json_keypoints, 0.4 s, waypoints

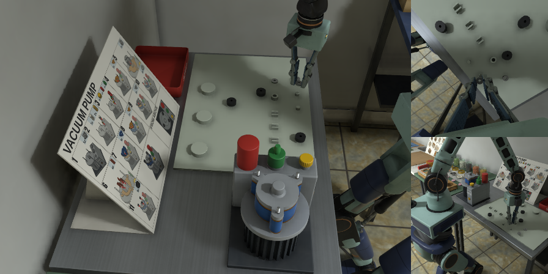R 274 -307 74, 0 0 -100, 85 -53 0, 18. Base. Camera 602 641 873, -4 -68 -73, -100 9 -2
{"arm": {"points": [273.8, -307.3, 193.9, 258.1, -297.2, 73.8, 290.2, -317.2, 73.9]}, "base": [0.0, 0.0, 0.000]}

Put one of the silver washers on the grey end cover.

{"arm": {"points": [312.8, -200.8, 297.5, 303.8, -195.1, 177.5, 320.8, -205.7, 177.4]}, "base": [0.1, 0.0, 0.000]}
